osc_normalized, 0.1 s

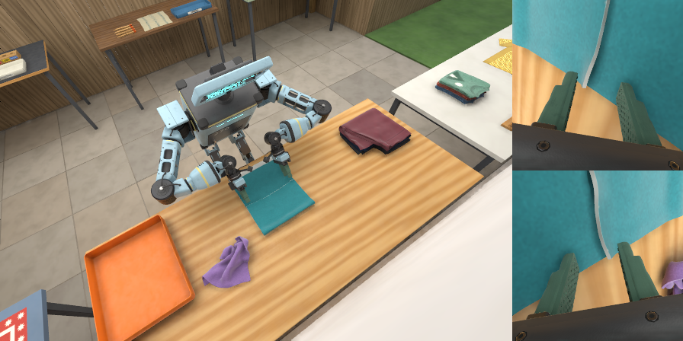R 485 -129 836, 64 0 -77, 77 0 64, 40. L 485 125 838, 65 0 -76, -76 0 -65, 40. Base. Camera 1020 -300 1874, -52 24 -82, 52 85 -8

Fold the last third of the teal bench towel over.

[-0.004, 0.000, 0.002, 0.000, 0.000, 0.000, 0.27, -0.005, -0.001, -0.001, 0.000, 0.000, 0.000, 0.27, 0.000, 0.000, 0.000]
